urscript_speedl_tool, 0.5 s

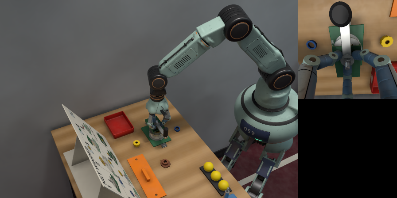R 32 1041 1049, 1 100 0, -99 1 11, 20, tips 0 -19 146, 16 9 146, -15 9 146. Base. Camera 1118, 0 65 76, 100 0 0

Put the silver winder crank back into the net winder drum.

speedl(in_tool([0.000, 0.000, 0.003, 0.00, 0.00, 0.00]), a=5)
rq_move(182)
set_thumb([0.000, -0.037, 0.007])
set_index([0.034, 0.021, 0.009])
set_middle([-0.036, 0.023, 0.009])
set_base([0.000, 0.000, 0.000])
